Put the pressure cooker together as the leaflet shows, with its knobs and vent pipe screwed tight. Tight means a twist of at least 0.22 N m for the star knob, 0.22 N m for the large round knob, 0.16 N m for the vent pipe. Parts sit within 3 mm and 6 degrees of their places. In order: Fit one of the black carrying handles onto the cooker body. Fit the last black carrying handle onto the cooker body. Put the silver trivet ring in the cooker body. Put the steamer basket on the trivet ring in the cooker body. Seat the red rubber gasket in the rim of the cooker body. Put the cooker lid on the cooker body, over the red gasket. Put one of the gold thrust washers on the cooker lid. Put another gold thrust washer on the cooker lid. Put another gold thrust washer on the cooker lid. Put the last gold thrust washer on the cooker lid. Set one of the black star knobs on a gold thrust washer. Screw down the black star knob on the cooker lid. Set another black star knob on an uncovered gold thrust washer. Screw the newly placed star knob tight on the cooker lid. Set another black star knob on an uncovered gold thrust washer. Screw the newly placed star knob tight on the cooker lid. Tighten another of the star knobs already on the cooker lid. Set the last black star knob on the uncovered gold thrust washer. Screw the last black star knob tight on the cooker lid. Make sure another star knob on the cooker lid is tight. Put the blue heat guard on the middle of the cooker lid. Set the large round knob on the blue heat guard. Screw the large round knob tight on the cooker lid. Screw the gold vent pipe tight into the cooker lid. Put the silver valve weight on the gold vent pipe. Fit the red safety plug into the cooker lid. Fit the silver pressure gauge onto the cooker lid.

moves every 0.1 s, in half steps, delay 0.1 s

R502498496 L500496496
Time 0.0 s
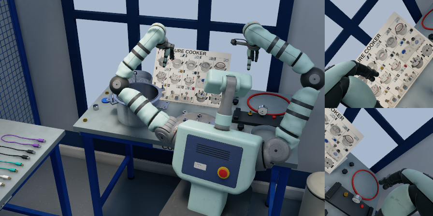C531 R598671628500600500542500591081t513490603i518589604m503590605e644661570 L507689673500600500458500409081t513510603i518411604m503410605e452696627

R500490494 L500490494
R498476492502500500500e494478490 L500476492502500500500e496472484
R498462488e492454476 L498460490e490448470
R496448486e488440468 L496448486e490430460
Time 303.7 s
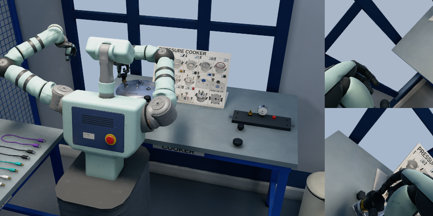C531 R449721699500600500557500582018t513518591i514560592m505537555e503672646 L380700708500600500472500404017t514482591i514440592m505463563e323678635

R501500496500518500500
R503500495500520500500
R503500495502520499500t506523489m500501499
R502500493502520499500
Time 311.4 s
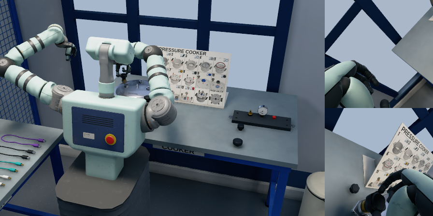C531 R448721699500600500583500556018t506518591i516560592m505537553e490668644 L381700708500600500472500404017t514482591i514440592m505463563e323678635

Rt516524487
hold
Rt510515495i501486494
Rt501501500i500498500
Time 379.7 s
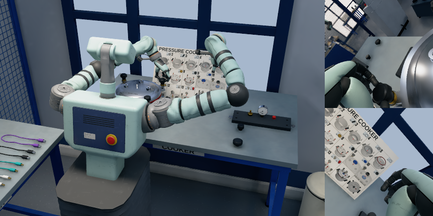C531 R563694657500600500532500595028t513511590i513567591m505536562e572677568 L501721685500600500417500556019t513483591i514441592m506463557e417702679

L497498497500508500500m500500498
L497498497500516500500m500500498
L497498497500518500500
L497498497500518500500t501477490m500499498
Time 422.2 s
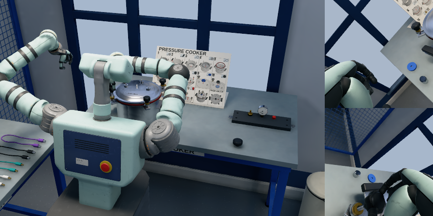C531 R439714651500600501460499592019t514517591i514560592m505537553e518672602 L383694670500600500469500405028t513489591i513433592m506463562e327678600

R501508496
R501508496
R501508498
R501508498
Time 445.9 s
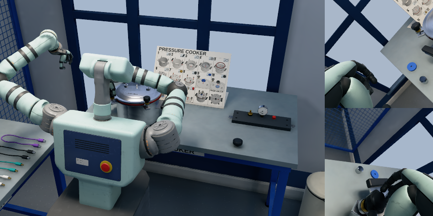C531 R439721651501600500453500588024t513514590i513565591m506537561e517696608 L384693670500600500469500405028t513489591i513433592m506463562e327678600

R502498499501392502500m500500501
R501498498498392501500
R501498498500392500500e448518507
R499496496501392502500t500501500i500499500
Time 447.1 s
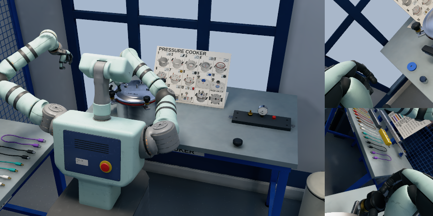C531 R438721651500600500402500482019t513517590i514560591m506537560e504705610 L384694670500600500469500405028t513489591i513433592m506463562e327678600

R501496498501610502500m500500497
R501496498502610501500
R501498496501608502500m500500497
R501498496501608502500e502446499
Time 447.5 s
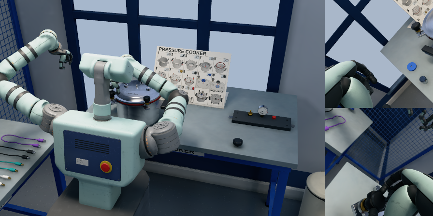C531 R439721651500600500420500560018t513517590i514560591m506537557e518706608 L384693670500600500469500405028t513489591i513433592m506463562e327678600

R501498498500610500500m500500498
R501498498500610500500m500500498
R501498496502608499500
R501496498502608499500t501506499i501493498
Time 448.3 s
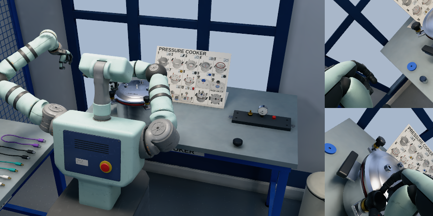C531 R439721651500600500563500577019t513517590i514562591m506537554e495672604 L383694670500600500469500405028t513489591i513433592m506463562e327678600

R503496497499468498500t500497500i500502500e527526515
R503498497498420501500t500497500
R504498499501396502500
R504496499502392501500i500501500
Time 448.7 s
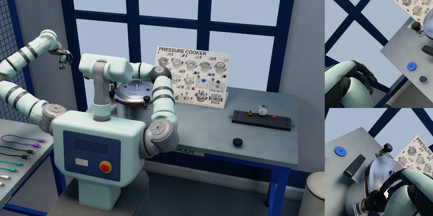C531 R438721651500600499534501594024t513514590i514564591m506537555e500676605 L384694670500600500469500405028t513489591i513433592m506463562e327679601

R501496498502392499500m500500504
R499496498500390500500m500500505
R499498498500390500500m500500505
R502498499501390502500t501501500m500500504
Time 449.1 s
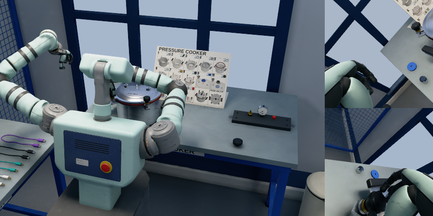C531 R438721651501600500453501588025t513513590i514565591m506537559e517695608 L383693670500600500469500405028t513489591i513433592m506463562e327679600

R504498499501392502500e492564500
R501498498501392502500
R499498496499392502500
R499498496500392500500t500501500i500498500
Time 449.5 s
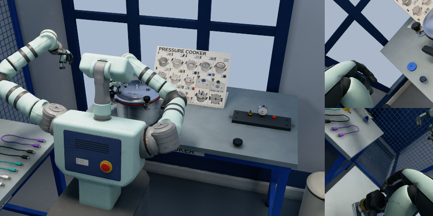C531 R439721651500600500403500525024t513514590i514565591m506536562e516707609 L384693670500600500469500405028t513489591i513433592m506463562e327678600

R501496498500390500500t500504500i500495500
R501496498500394500500
R501496496502430501500i500495500
R500496494502474499500t500499500i500499500
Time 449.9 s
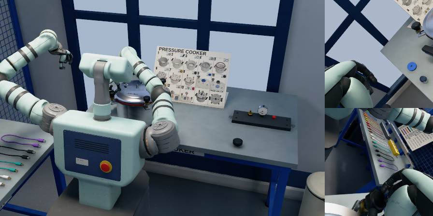C531 R438721651499600499411499455020t514517590i514562592m506536562e499702610 L383694670500600500469500405028t513489591i513433592m506463562e327678600

Rt499502499i500497499m500500499
R503498497501500498500t500506498i501495497m500500497
R503498497t500507498i501493497
R503496495502504499500t500507498i501491497m500500497
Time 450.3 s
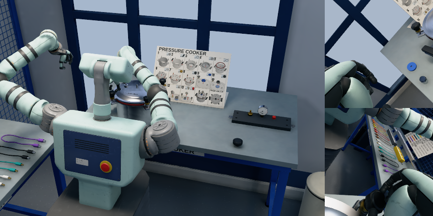C531 R438721651499600499417499444019t514517590i514560591m506537560e495699610 L384693670500600500469500405028t513489591i513433592m506463562e327678600

R503496495500538500500t500508499m500500497
R503496497500580500500i501492498
R503498497500602500500t501508498m500500497e583546498
R503498497500608500500
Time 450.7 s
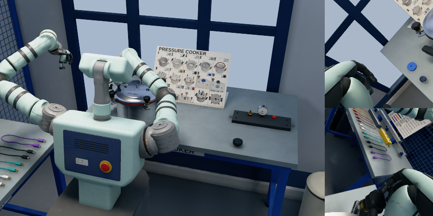C531 R438721651500600500402500482018t513517591i514560591m506537557e505704610 L384694670500600500469500405028t513489591i513433592m506463562e327678600

R501498498501610502500
R501498498501610502500m500501498e546482492
R501498498501608502500
R501498496502608501500
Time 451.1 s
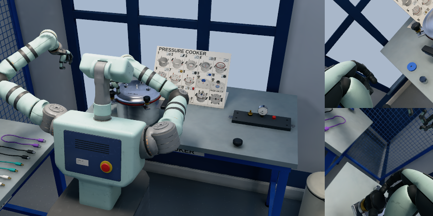C531 R439721651500600500420500560019t513517591i514560591m506537554e518705608 L384693670500600500469500405028t513489591i513433592m506463562e327678600

R501498496500608500500
R501498498500610500500e454422499
R501496498502610499500
R501496498502608499500t501506498i501493498
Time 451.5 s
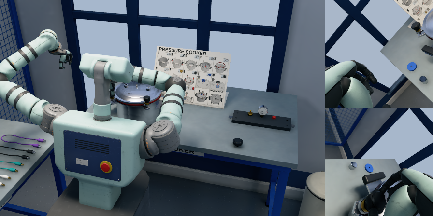C531 R439721651500600500491500600019t513518591i514560591m506538553e515689608 L384693670500600500469500405028t513489591i513433592m506463562e327678600

R501496498502610499500t501503499i501497499
R501496498501608498500t500499500i500501500e392440474
R501494498501572498500
Rt500498500i500502500
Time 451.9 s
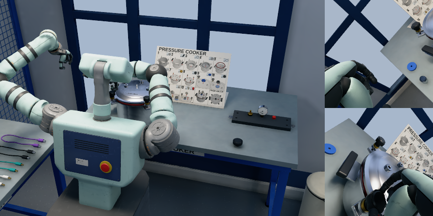C531 R439721651500600500563500577020t513517591i514562592m506538553e495672604 L383693670500600500469500405028t513489591i513433592m506463562e327678600

R503498497500468500500t500497500i500502500
R503498497500420500500t500497500e579556526
R503496497500398500500i499501500
R501496498501392502500i499501500
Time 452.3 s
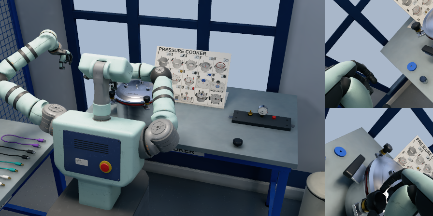C531 R439721651500600500534500594024t513514591i514564592m506538553e500676606 L384694670500600500469500405028t513489591i513433592m506463562e327678600

R499498498501390502500m500499504
R501498498500390500500t500501500m500500505
R501498498500392500500m500500505
R502498499501392502500m500500505e512582498
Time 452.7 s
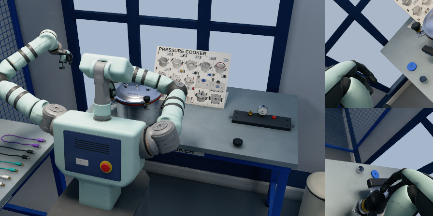C531 R439721651501600500453501588024t513514591i513564592m506537557e517696609 L383693670500600500469500405028t513489591i513433592m506463562e327678600

R502498499501392502500
R501498498501392502500t501500500m500500503
R499498498500392500500
R499498498500390500500t500501500i500498500
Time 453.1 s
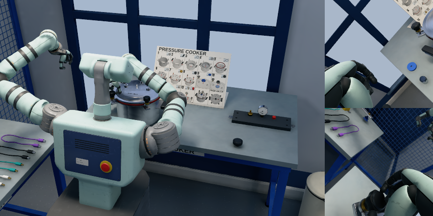C531 R439721651500600500403500525024t513514591i513564592m506537562e516708609 L384694670500600500469500405028t513489591i513433592m506463562e327678600

R501496496500390500500t501505500i501495500
R501496496500396500500
R501496496500430500500i501495500
Rt499499499i500498499
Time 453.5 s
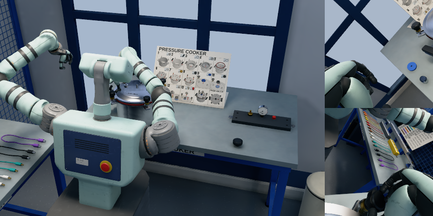C531 R438721651499600499414499450020t514517591i514561592m506537562e499702610 L383694670500600500469500405028t513489591i513433592m506463562e327678600

R503498495501532498500t499503499i501496498m500500498
R503498497501582498500t499507498i501493497m500500497e576550502
R506496498502604499500
R503496497502610499500t501508498i501492498m500500497
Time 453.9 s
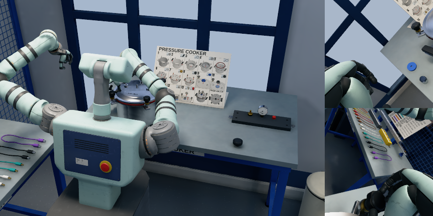C531 R438721651500600500402500481019t513517590i514560591m506537560e504705610 L384694670500600500469500405028t513489591i513433592m506463562e327678600

R501496498501610502500
R501496498501610502500m500500497e544486493
R503498495501610502500
R501498496502610501500
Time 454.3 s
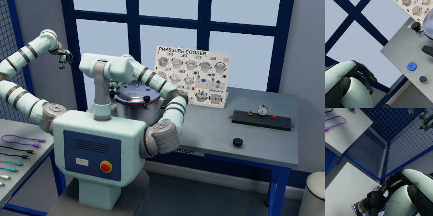C531 R439721651500600500414500552019t513517591i514560592m506537557e518706608 L384693670500600500469500405028t513489591i513433592m506463562e327678600

R501496496500608500500m500500498
R501496498500608500500
R501498498502610499500
R501496496502610499500t502506498i501493497m500500498
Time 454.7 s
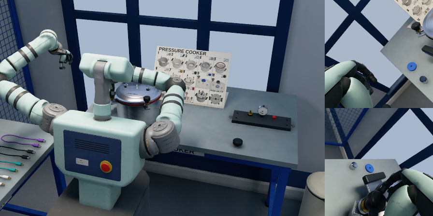C531 R439721651500600499490501599019t513518590i514560592m506537555e515690608 L384693670500600500469500405028t513489591i513433592m506463562e327678600

R501496498501610498500t500503499i500497499m500500499
R501496498501608498500t500499500i500500501m500500501e389434473
R501494498504574499500t499498500i500501500
R501494498504528499500t500498500i500502500
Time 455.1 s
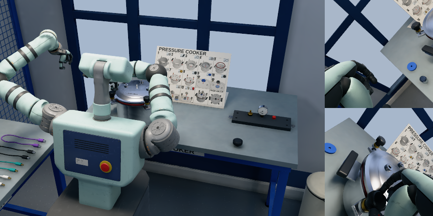C531 R439721651500600500563500577020t513517590i514562592m506537554e495672604 L383693670500600500469500405028t513489591i513433592m506463562e327678600

Rt500497500i500502500
Ri500502500
R503496497500498500500
R501496498500464500500m500500502
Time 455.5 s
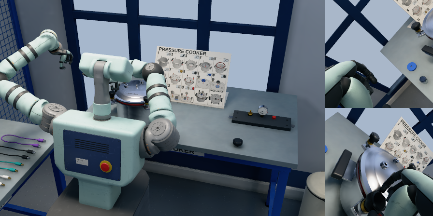C531 R439721651500600500568500574024t513514590i514564592m506537555e491670603 L384694670500600500469500405028t513489591i513433592m506463562e327678600

R499498498500420500500i499501500m500499504e580558528
R501498498500396500500m500500505 Le504502505
R504498501500392500500t501500500m500500504
R503494497501392502500m500500503
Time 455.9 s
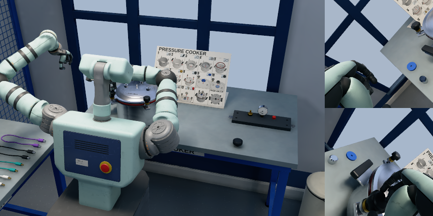C531 R439721651501600500513500599024t513514590i513565592m506537560e505681607 L384693670500600500469500405028t513489591i513433592m506463562e327679601

R500500494501390502500
R499498498500390500500
R500498500500392500500e515578500
R502498499499392502500
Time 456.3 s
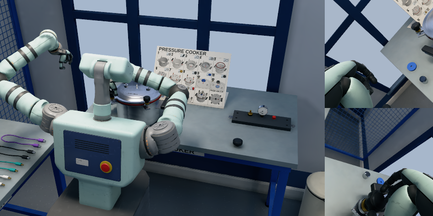C531 R439721651501600500436500577024t513514590i513565592m506536562e519699608 L383693670500600500469500405028t513489591i513433592m506463562e327678600

R501498498499392502500
R501498496501390502500
R501498496500390500500t500501500i500498500
R499498496500392500500t501505500i501495500
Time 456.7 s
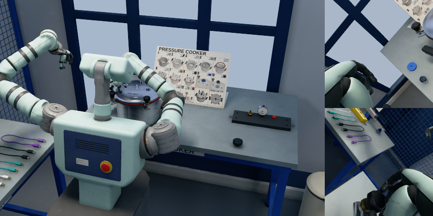C531 R439721651500600500400500504024t513514590i513565592m506536562e514708609 L384693670500600500469500405028t513489591i513433592m506463562e327678600

R499498496500396500500i501495500
R501496496502430499500i501495500
Rt499498500i500499500
R503496497501532498500t498502499i500497498
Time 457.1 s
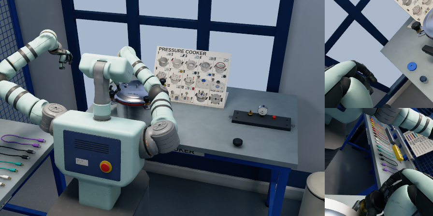C531 R438721651499600499416498445020t515516591i514560592m506536562e497700610 L383694670500600500469500405028t513489591i513433592m506463562e327678600

R503498497501580498500t499506498i501494497m500500497e571546501
R506498498500604500500t500508498i501493497
R504496499500610500500t501508498i501492498
R503496497502610499500m500500497
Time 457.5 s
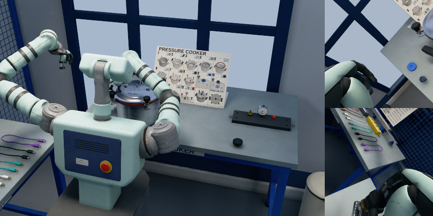C531 R438721651500600500400500502019t513517590i514560591m506537559e509707610 L384694670500600500469500405028t513489591i513433592m506463562e327678600

R503496497502610501500e546482492
R501498498501610502500m500500497
R501498498501610502500m500500497
R501498498502610501500
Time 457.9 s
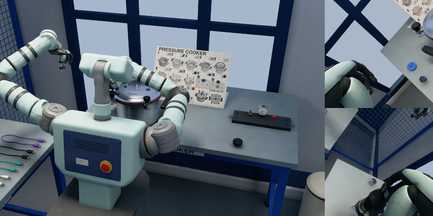C531 R439721651500600500434501575018t512518590i514560592m506537556e519702608 L384693670500600500469500405028t513489591i513433592m506463562e327678600

R501498498502610499500
R501496498500610500500t505507498m500501498
R501496498502610499500t505506499i500492498m500501499
R501496498501610498500t502502499i500497499
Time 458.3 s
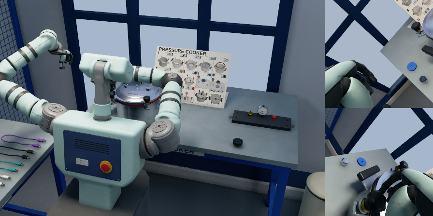C531 R439722651499600499511501599018t510518590i514560592m506537553e511684607 L384694670500600500469500405028t513489591i513433592m506463562e327678600

R501494496501608498500t499500500i500501500m500499501
R499494498504574499500t501499500e420464478
Rt501497500i500502500
R504496499499476498500t501497500i500502500
